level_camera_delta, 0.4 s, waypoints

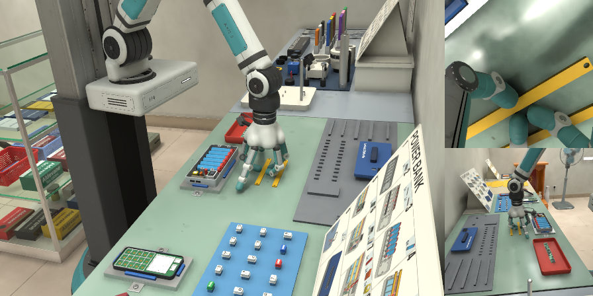R 72 583 1038, -3 100 0, 95 3 -32, 15, tips 0 -15 132, 111 -36 131, 9 13 132, -10 13 132, -112 -36 130. Base. Camera 1343, -3 44 90, 100 7 0

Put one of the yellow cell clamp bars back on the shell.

R498490500500500500493t500503499i500500500m498498499r503497500l501500501 B500500500
